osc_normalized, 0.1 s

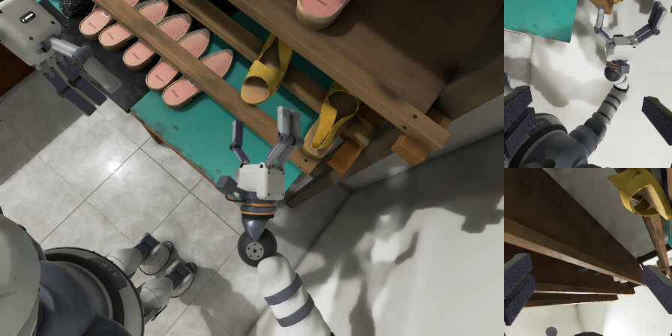R 493 -56 277, 76 62 20, -25 57 -78, 120. L 332 128 329, 5 -82 -58, 23 -55 80, 120. Camera 296 -158 726, 24 11 -96, 64 -76 7

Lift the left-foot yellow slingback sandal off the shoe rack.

[0.013, 0.007, -0.010, -0.056, -0.093, 0.042, -1.00, 0.028, -0.001, -0.015, 0.019, -0.087, -0.078, -1.00]
